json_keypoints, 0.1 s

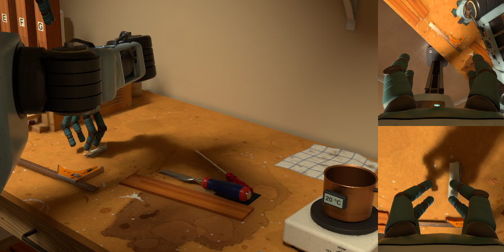R 596 -181 912, -1 0 -100, -56 -83 0, 31, tips 18 -23 131, 19 24 132, -19 23 131, -19 -23 131. L 471 -71 1258, 0 0 -100, 0 -100 0, 112, tips 19 66 131, 19 -66 131, -19 -66 131, -19 66 131. Camera -824 -377 1496, 93 -5 -36, -5 -100 1
{"right": {"points": [596.7, -181.9, 1032.4, 609.9, -160.3, 912.4, 581.5, -202.5, 912.4], "thumb": [18.3, -23.4, 130.9], "index": [18.6, 23.6, 131.5], "middle": [-18.6, 23.4, 131.5], "ring": [-18.6, -23.2, 130.9]}, "left": {"points": [471.0, -70.9, 1377.7, 470.8, -136.5, 1257.6, 470.7, -4.8, 1257.8], "thumb": [18.6, 66.1, 131.0], "index": [18.6, -66.1, 131.0], "middle": [-18.6, -66.1, 131.0], "ring": [-18.6, 66.1, 131.0]}}

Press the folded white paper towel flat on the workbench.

{"right": {"points": [597.0, -180.6, 1017.4, 611.0, -159.0, 897.5, 582.6, -201.3, 897.4], "index": [18.6, 23.5, 131.6], "middle": [-18.6, 23.6, 130.7], "ring": [-18.6, -23.1, 130.5]}, "left": {"points": [470.5, -71.1, 1377.8, 470.3, -136.9, 1257.8, 470.3, -5.2, 1257.9]}}
